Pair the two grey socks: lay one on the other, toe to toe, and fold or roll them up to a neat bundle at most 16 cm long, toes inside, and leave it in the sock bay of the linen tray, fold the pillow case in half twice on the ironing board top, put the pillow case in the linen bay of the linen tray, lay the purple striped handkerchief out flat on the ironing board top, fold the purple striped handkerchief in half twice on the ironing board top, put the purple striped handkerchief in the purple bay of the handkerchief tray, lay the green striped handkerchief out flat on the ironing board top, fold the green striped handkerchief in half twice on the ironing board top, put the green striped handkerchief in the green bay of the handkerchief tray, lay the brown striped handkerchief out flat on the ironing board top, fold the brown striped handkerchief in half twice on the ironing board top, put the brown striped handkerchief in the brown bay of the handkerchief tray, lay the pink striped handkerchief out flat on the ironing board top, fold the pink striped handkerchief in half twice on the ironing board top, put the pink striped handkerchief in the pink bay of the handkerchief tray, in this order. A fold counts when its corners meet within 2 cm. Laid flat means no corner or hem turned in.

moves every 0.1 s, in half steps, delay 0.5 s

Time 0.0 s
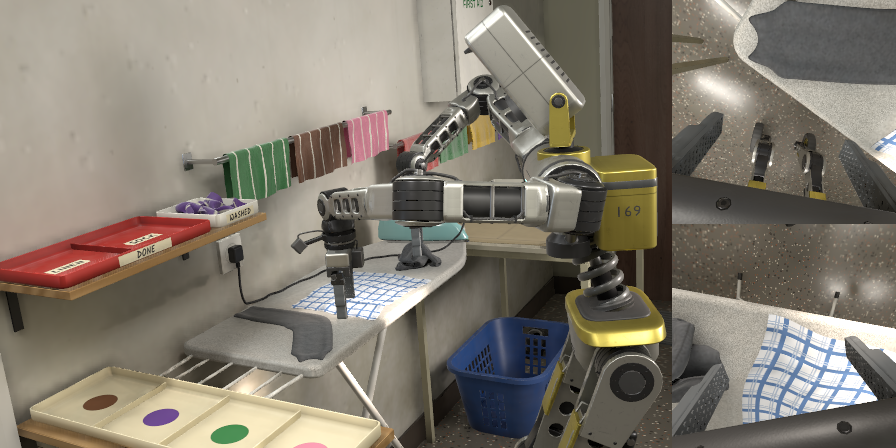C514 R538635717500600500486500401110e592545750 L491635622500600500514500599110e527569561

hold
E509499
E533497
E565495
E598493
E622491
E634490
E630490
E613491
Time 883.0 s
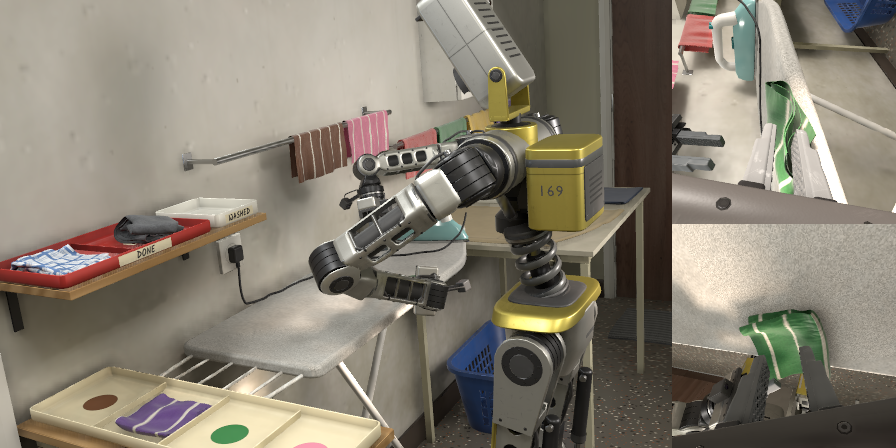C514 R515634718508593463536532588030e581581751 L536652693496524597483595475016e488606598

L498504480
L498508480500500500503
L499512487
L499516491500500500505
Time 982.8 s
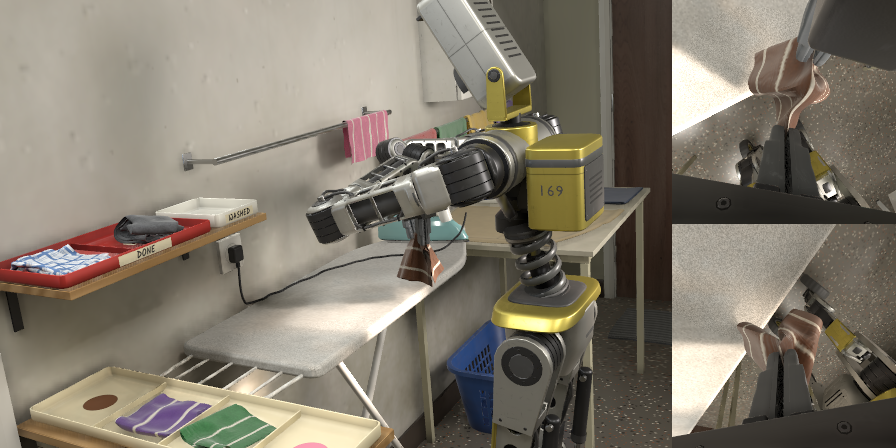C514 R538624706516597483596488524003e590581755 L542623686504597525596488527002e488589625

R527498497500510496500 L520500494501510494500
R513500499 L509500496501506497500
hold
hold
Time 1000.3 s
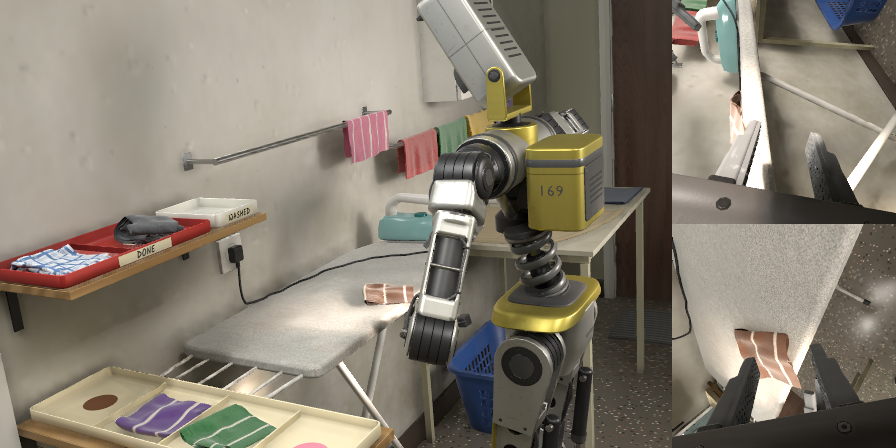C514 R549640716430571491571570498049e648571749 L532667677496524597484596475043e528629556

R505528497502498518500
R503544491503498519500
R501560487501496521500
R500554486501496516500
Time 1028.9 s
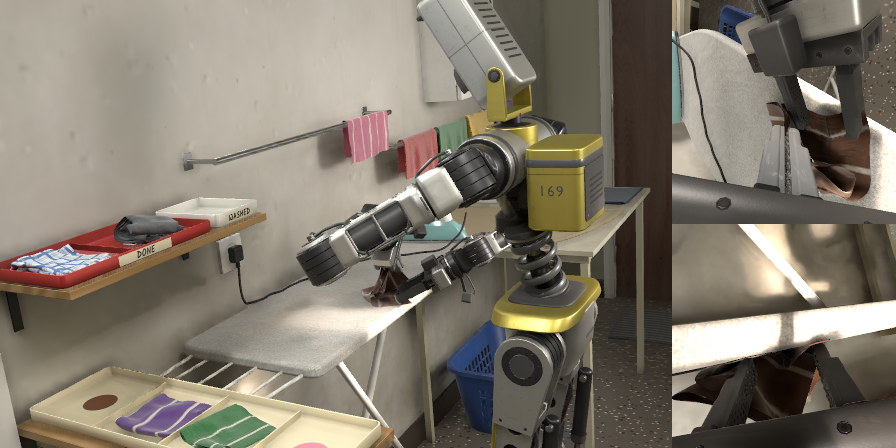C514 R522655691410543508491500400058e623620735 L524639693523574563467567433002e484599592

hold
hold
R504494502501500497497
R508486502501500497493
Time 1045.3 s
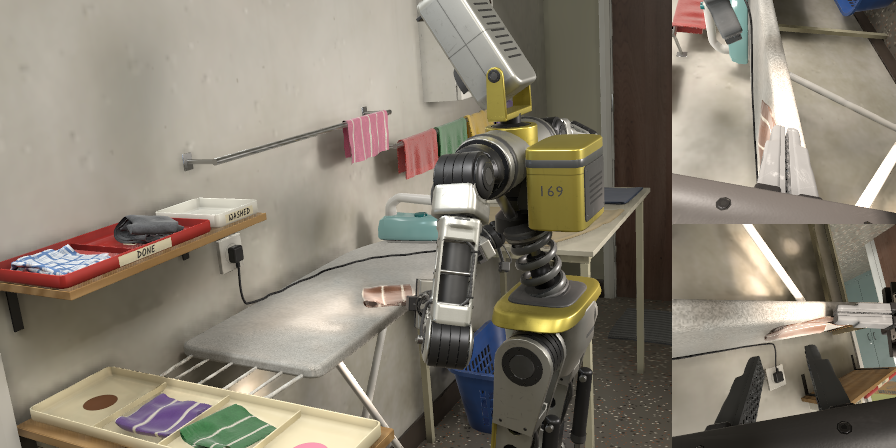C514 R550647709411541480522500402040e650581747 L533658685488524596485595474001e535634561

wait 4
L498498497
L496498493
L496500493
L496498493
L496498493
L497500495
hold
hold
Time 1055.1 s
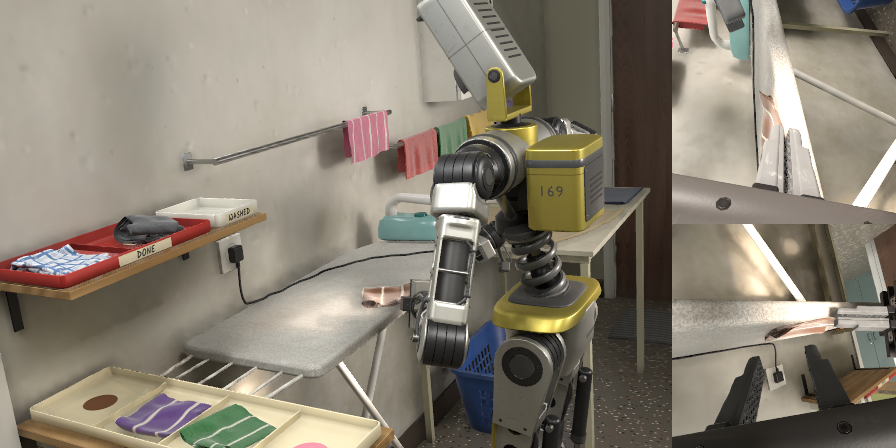C514 R551646709411541481521502402040e650580747 L529655685486526596487595472003e530632561

R512474537530506502500 L467436531479484485500
R511476536530506502500 L463436531479484485500
R509474540530508502500 L462432527483480485500
R508472542530508502503 L463432519487476484500
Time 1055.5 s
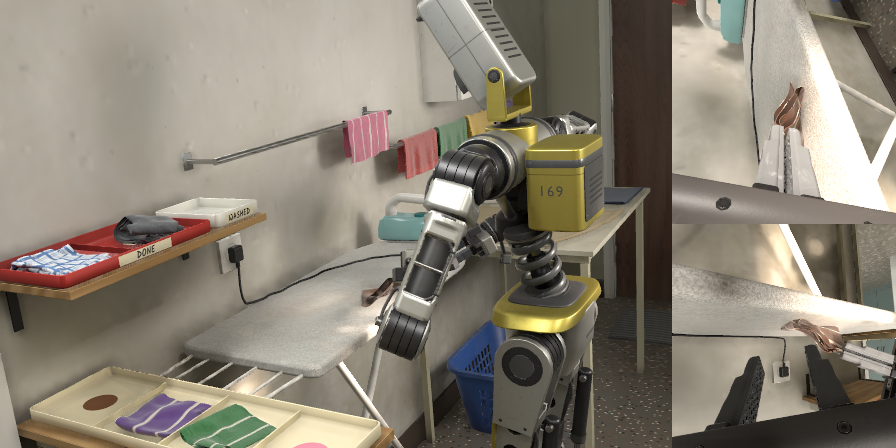C514 R553642716410542493517522404040e650572748 L524640689480542588497590456003e514629573

R507472543530506502500 L458432506493474485500
R506472546528506503495 L452434493496472486500
R504470547528506503500 L449448480497472488500
R505470549530506502500 L448466472499472491500
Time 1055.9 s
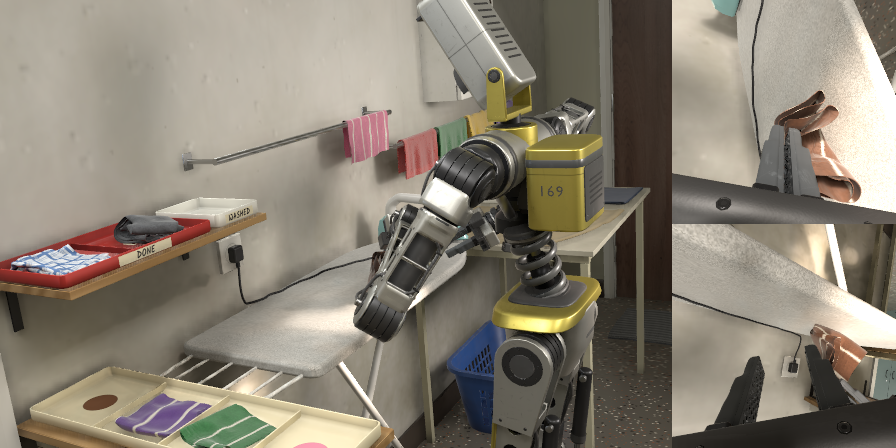C514 R556637725409541508512543411040e649564749 L516626696475557578514582444003e506627593

R504470547531506504500 L441478460501476494500
R503472546531508504500 L432484451505480497500e491500460
R502472544530508502500 L433488444505482497500
R502472544530506502497 L437490439503484498500
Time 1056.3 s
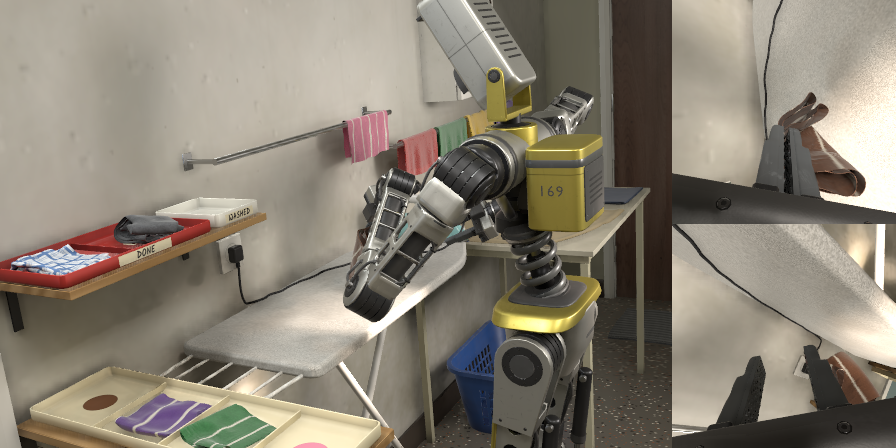C514 R557630735409536521507563422038e648556748 L506612695467564570534577446003e502622605

R500474545530506502500 L440492434503484498500
R499474546528506503497 L443496430503484498500
R496472545528508503500 L447498429504484500500
R495474544530508502500 L451498427503486501500
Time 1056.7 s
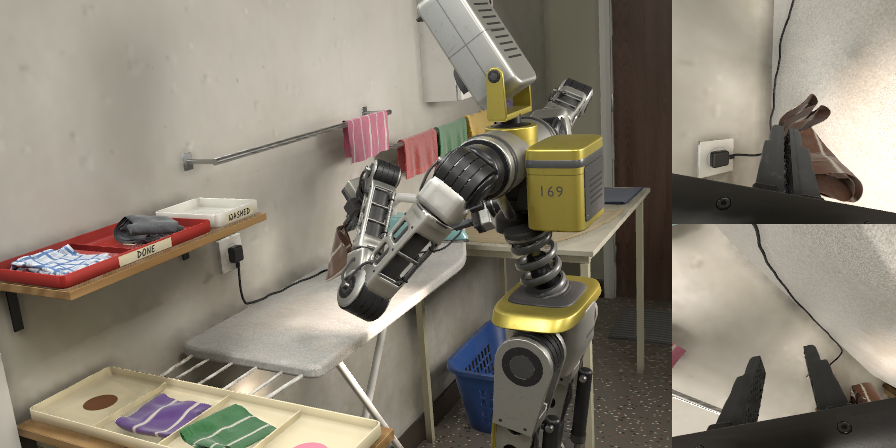C514 R558624745410528533502579439038e648552747 L492608684458563565545577454003e500621597

R496474541530506502500 L451500424504486502500e519494419
R497472540530506502500 L451500420505488504500
R496470541531506504500 L452500419504488507500
R495470544530506502497 L456498417504488507500e537482410
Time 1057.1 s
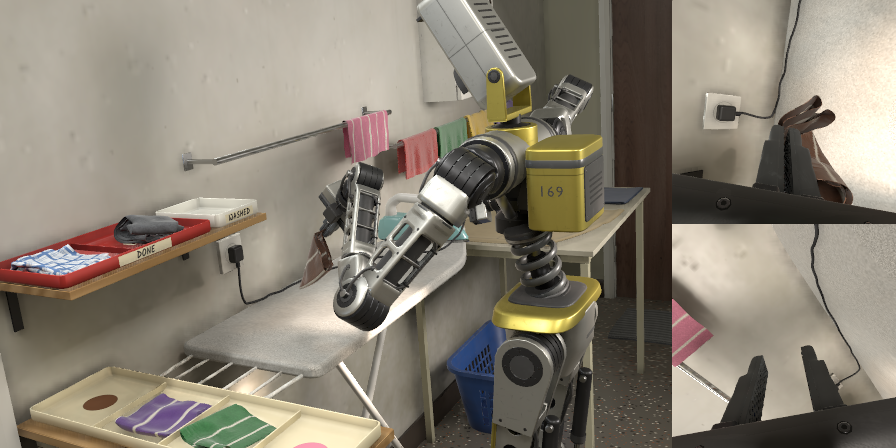C514 R558618755411518542498591458033e648551747 L479607669452562562551577462003e499620582

R492472543528508503507 L457500418503488505500
R490474540528508503500 L458502420503488505500
R492482532523506502500 L454504418506488506500e558484431
R494486520516504502500 L453506416506488506500
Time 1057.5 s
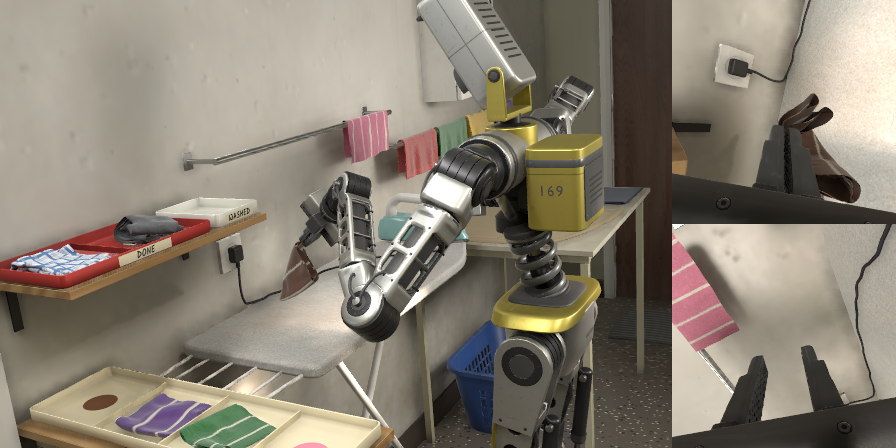C514 R557611764413505549495598481033e648552747 L469606651444559559552580470003e504617562

L453508416503488505500e563500461
R499498503502500499500 L454506418503488505500
L454504418504488507500
L455504419504488507500
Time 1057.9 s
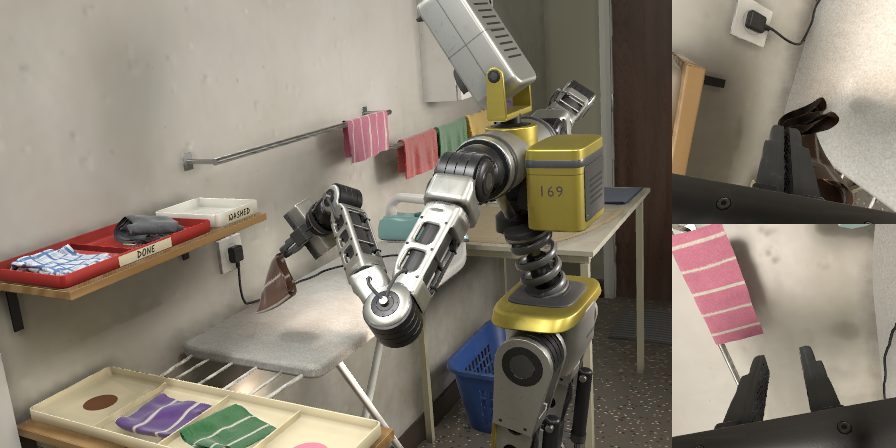C514 R555606773416493553493600501030e649555748 L459607633437554556551583477003e515613544

L452504422504488507500
L449506421503488508500e529510498
L446508423504488509500
L443508427504488509500
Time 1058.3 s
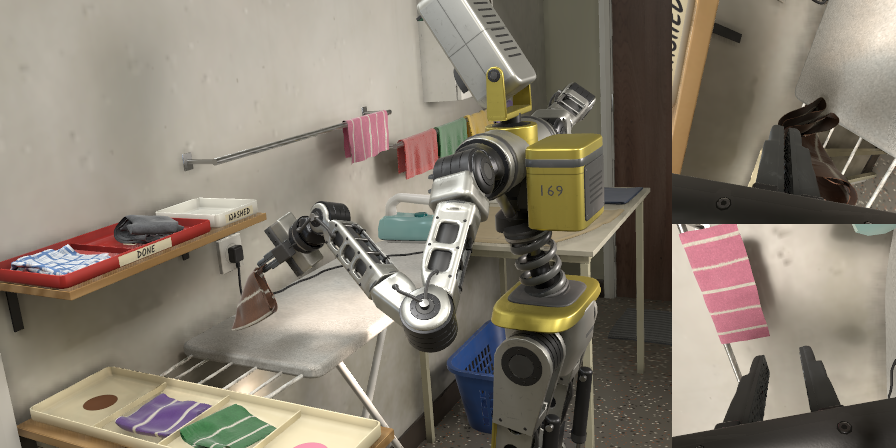C514 R554605774416492554493600505030e649556748 L449608615430550552549586484003e528613537

L446506430502488511500
L448506431502488511500
L448508431504488509500
L444508429505488511500
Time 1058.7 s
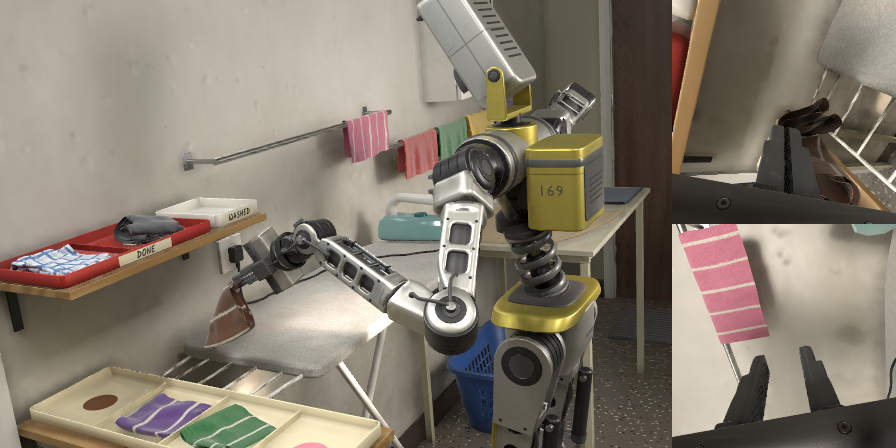C514 R554605774416492554493600505030e649556748 L437609597423544547545589491003e535614536

L440510429503488512500
L439510435502488511500
L453508449503490508500e480500506
L471504466500492504500
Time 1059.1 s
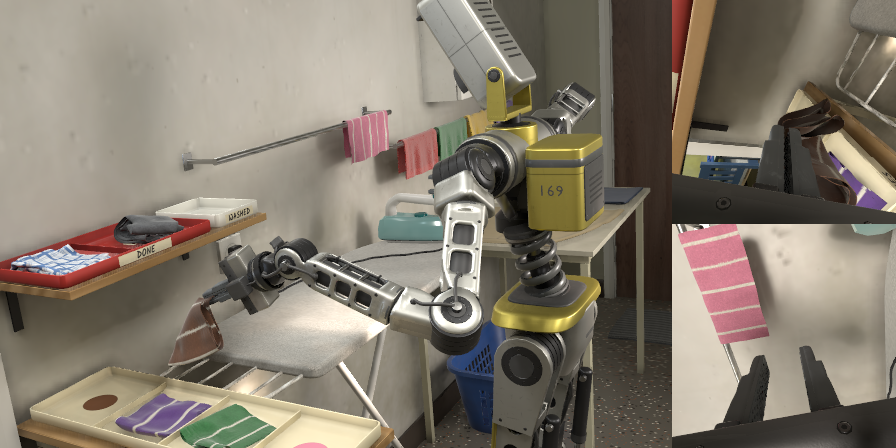C514 R554605774416492554493600505030e649556748 L425611582416537541539592497003e535614535

L486502483501496502500
hold
hold
hold
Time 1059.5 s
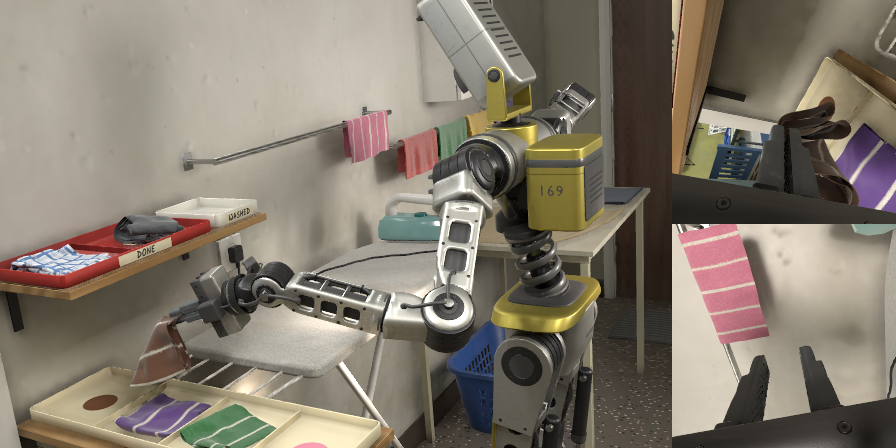C514 R554605774416492554493600505030e649556748 L413613568411529535532595502003e531612535

hold
hold
hold
hold
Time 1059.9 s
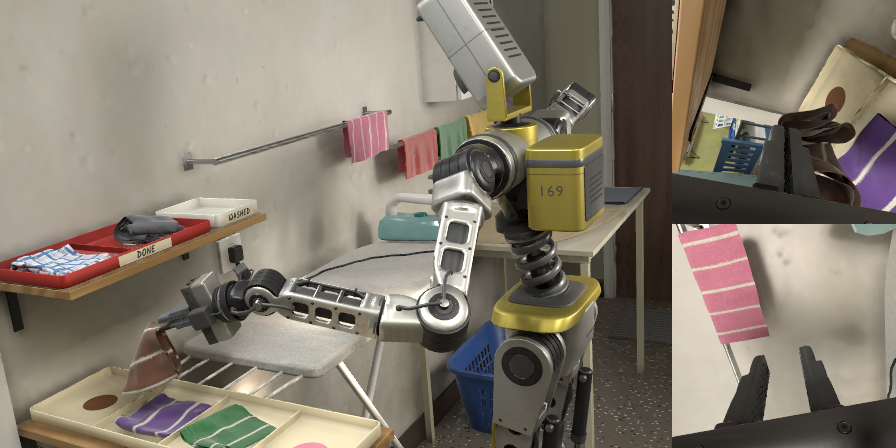C514 R554605774416492554493600505030e649556748 L411613566410528533531595503003e530612535

hold
E502500
E517499
E545497
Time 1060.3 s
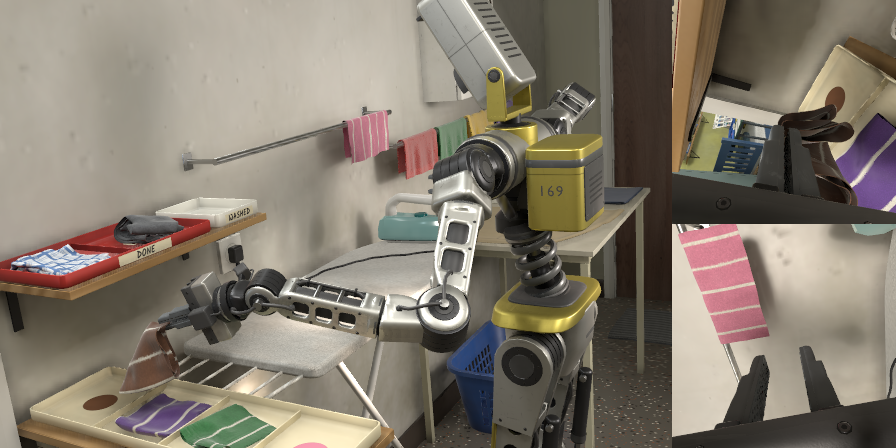C514 R554605774416492554493600505030e649556748 L411613566410528533531595503003e530612536

E578495
E604492
E614492
E605492
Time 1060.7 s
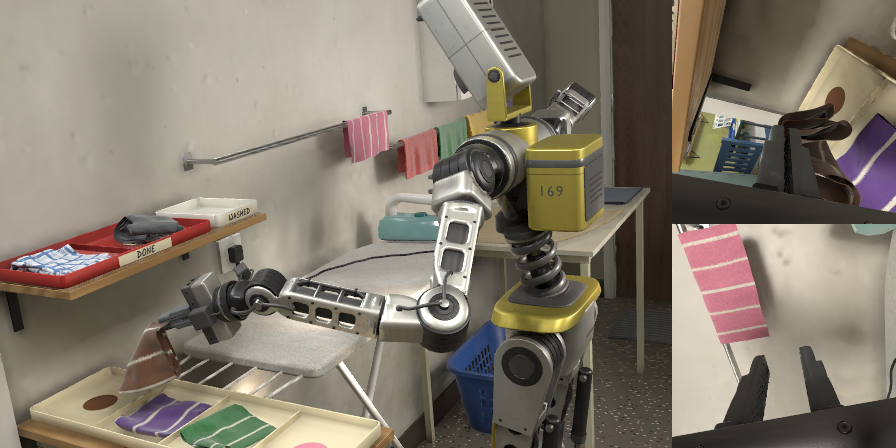C514 R554605774416492554493600505030e649556748 L411613566410528533531595503003e530612536

E577494
hold
hold
hold
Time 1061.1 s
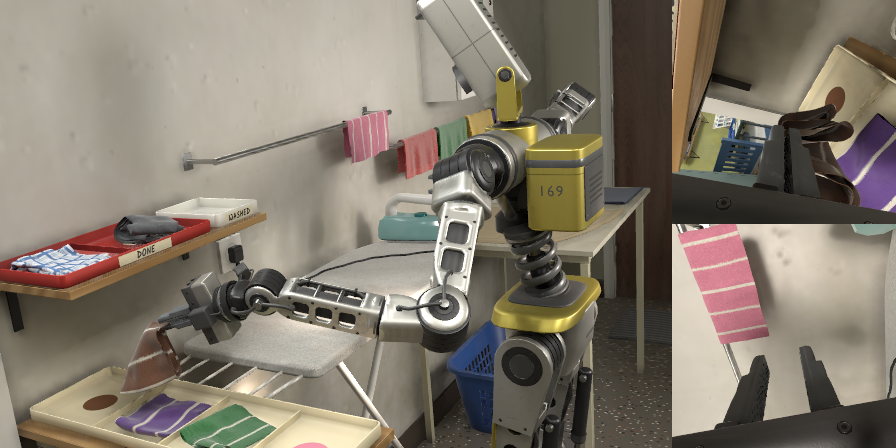C514 R554605774416492554493600505030e649556748 L411613566410528533531595503003e530612536

hold
hold
hold
hold
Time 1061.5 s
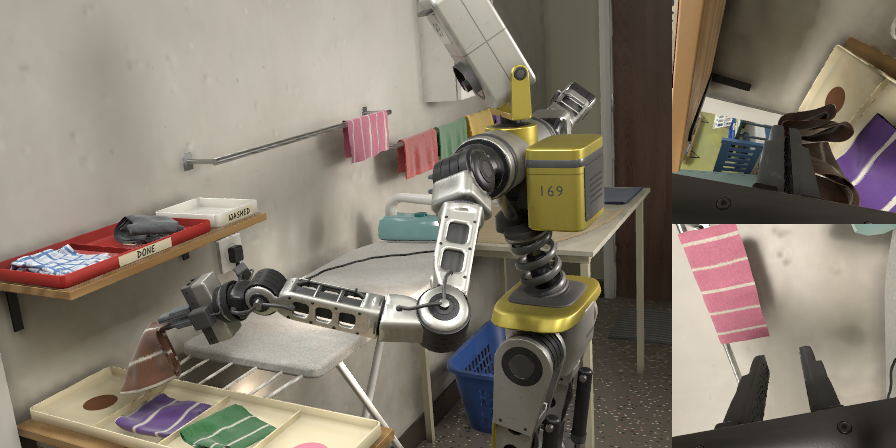C514 R554605774416492554493600505030e649556748 L411613566410528533531595503003e530612536

L494508503
L487518509
L481524510500500502500
L477530510
L470528513
L466524516
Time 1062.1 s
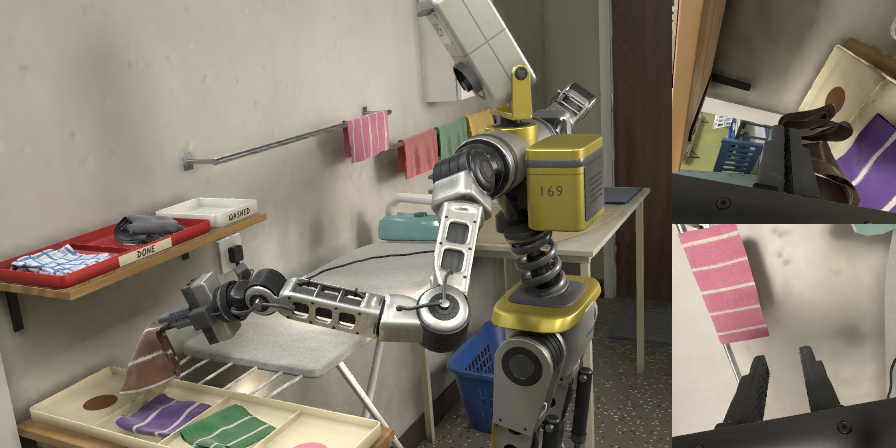C514 R554605774416492554493600505030e649556748 L411614566410528533531595503003e530612536

L464518518
L460514520
L459512522
L459510524
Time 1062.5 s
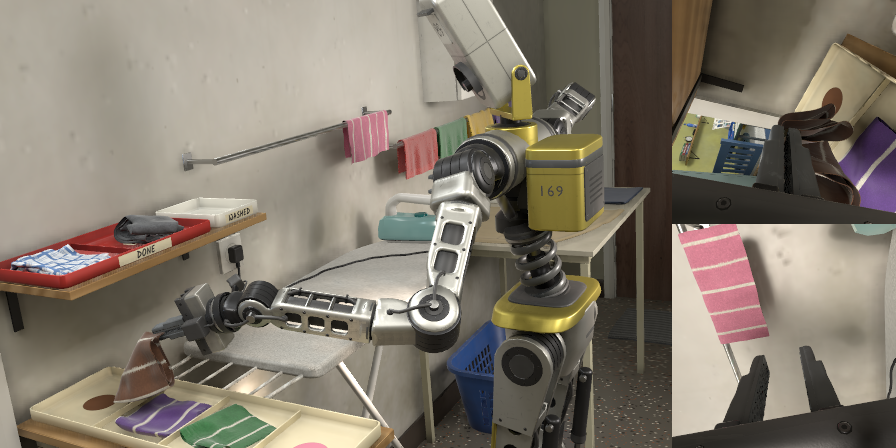C514 R554605774416492554493600505030e649556748 L405620568410528533530595503003e526613538

L459508522498500498500
L460508520
L459508522503498494500
L461510524507498491500
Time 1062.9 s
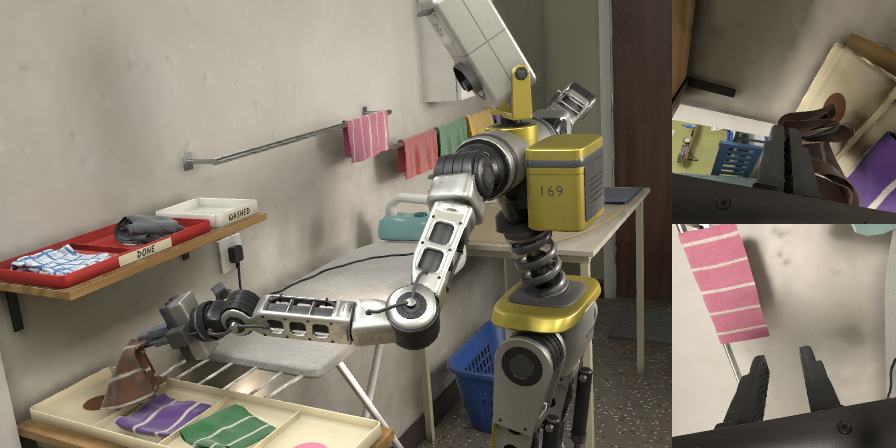C514 R554605774416492554493600505030e649556748 L397623573410528533530595503003e517612542

L459508522507496489500
L459510522507494487500
L461510522509494487500
L464508518509496487500
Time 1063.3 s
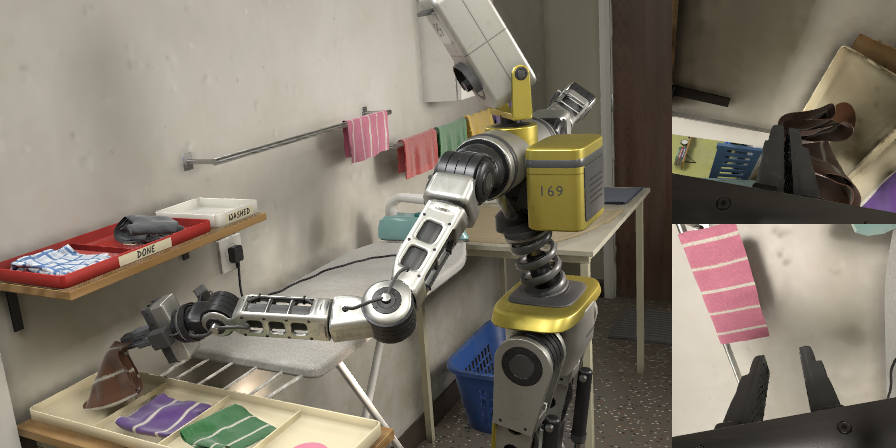C514 R554605774416492554493600505030e649556748 L387625578410530533533594503003e508611549

L472506515507496489500
L483502510505496492500
L491502505
L498500500500500498500
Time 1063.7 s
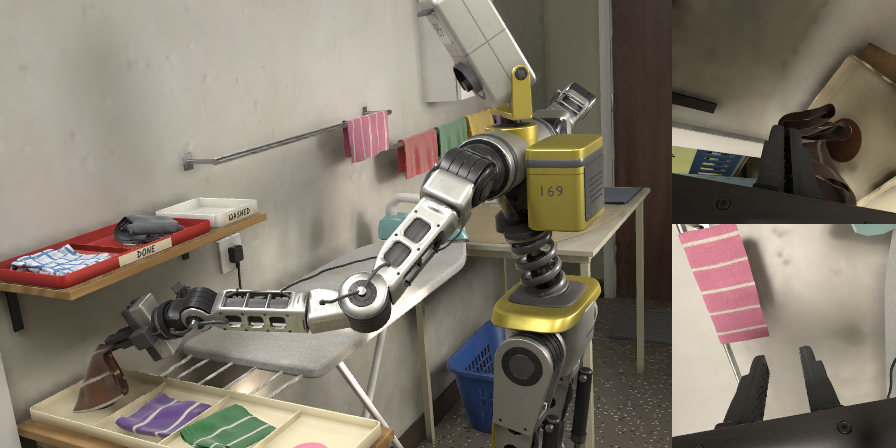C514 R554605774416492554493600505030e649556748 L378627583412536532541591511003e498609559

hold
hold
hold
hold
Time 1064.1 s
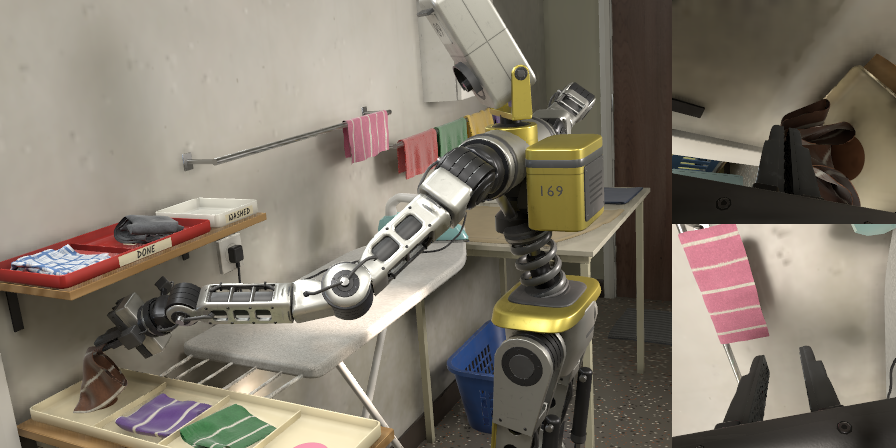C514 R554605774416492554493600505030e649556748 L374628585414540532546587515003e493606564

hold
hold
hold
hold
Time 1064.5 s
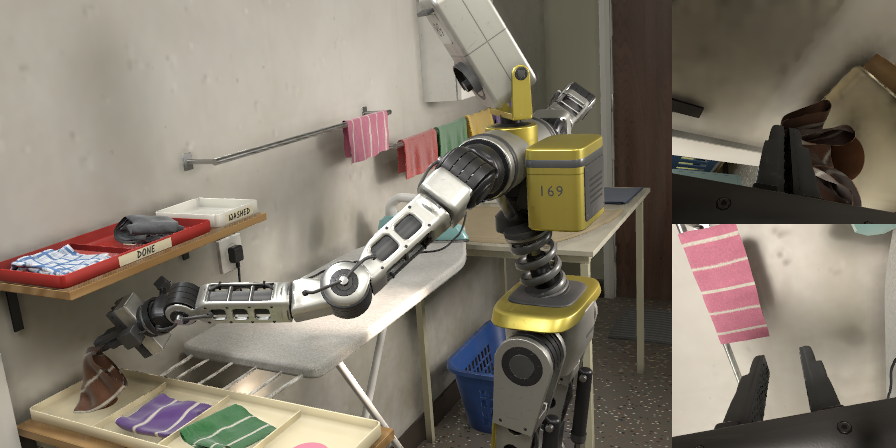C514 R554605774416492554493600505030e649556748 L374628585414540532547587515003e493606564

L500500502498504500500
L500502504498508500500
L500506504496510500500
L499510506494512499500
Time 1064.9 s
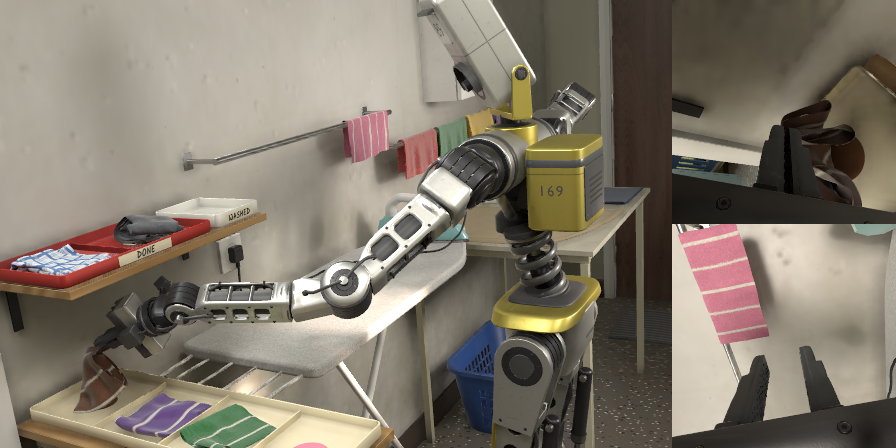C514 R554605774416492554493600505030e649556748 L374628585414540532547587515003e493606564

L501510506494514499500
L503512506494514499500
L503516506494512497500
L505518509492512495500
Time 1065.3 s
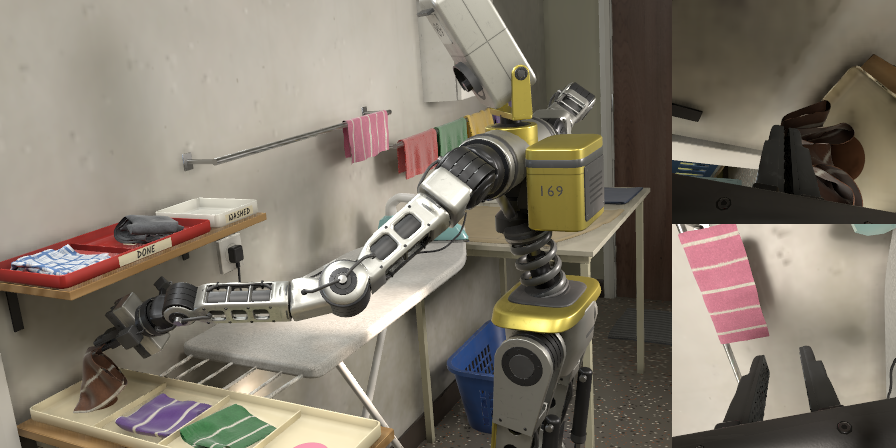C514 R554605774416492554493600505030e649556748 L374629586416541535547587511003e492605565

L505516509494510495500
L506512505496506498500
L504506502498504500500
hold
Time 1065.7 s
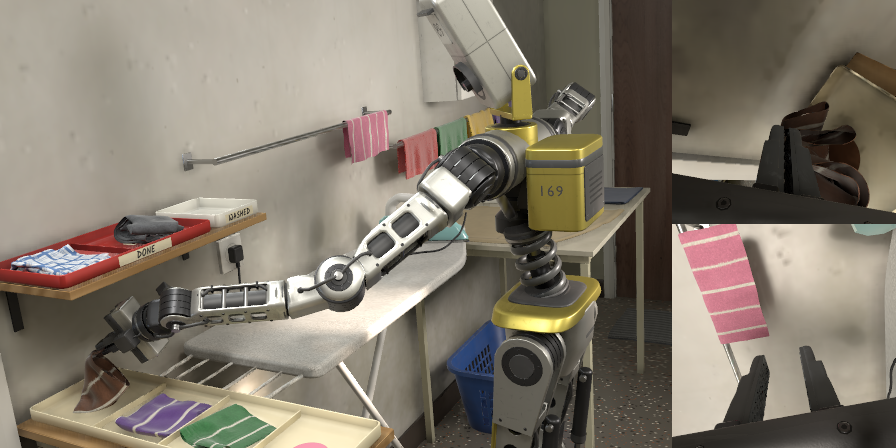C514 R554605774416492554493600505030e649556748 L374632587420544542549587502003e490603567

hold
hold
L500506502498500498500
L502510502498502496500
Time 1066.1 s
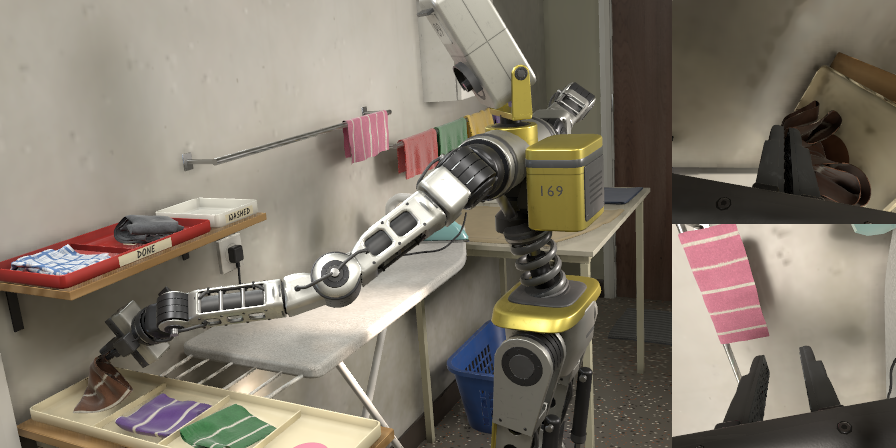C514 R554605774416492554493600505030e649556748 L376634588424547545550586496003e489602568

L506514505496504496500
L509518507494504495500
L510520505494504495500
L510518505496504496500
L512518503494504495500
